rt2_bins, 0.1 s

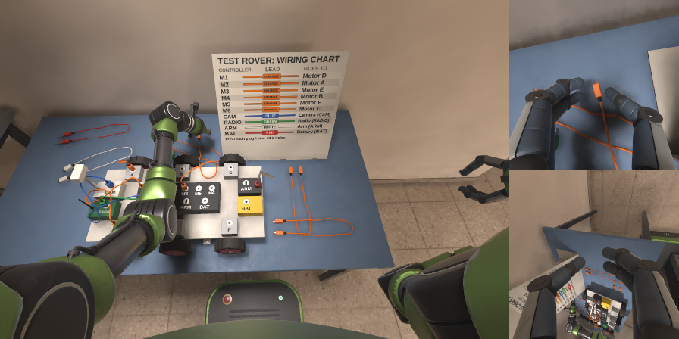R 375 -558 1086, 41 19 -89, -91 -4 -42, 24, tips 0 -22 145, 12 20 147, -12 20 146. L 743 215 865, 55 11 -83, -16 -96 -23, 30, tips 0 24 145, 12 -23 147, -12 -23 147. Base. Head -1 60. Camera 100 -3 1647, 50 -1 -87, -3 -100 0

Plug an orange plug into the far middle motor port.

0 128 128 128 128 128 128 206 128 128 128 128 128 128 128 128 128 127 128 122 127 127 126 219 128 118 126 128 137 126 128 136 126 128 128 128 128 128
